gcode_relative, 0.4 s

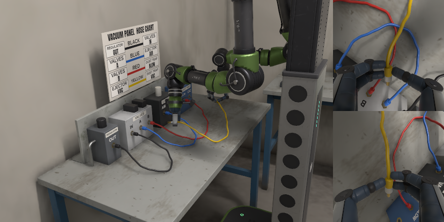R 322 -156 896, 23 37 -90, 49 75 44, 9, tips 0 -13 128, 12 12 130, -12 13 131. L 374 159 892, 15 -21 -97, -44 86 -26, 10, tips 0 14 128, 12 -13 130, -12 -14 130. Base. Camera -306 1271 1469, 51 -78 -37, -85 -53 -6

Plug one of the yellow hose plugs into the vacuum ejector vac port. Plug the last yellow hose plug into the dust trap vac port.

T1 G91 G1 X49.2 Y-37.7 Z5.8 A-0.2 B-0.3 C15.2 S0.0
T2 G91 G1 X27.4 Y-92.7 Z8.1 A1.0 B1.3 C-12.3 S0.0
